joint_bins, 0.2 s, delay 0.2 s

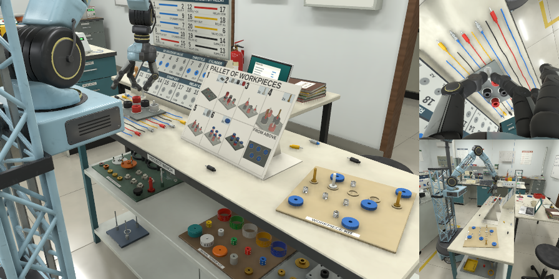R joints -20 37 15 107 -8 38 -99, 590 347 158, -6 5 -100, -73 67 8, 4, tips 0 -15 176, 30 110 168, 0 12 178, -30 110 168. Torso joints 582. Base. Camera -310 -841 566, 68 62 -41, 67 -74 -1

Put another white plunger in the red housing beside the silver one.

118 138 124 113 129 132 131 0 128 128 128 128 128 128 128 128 128 128 128 128 128 128 128 128
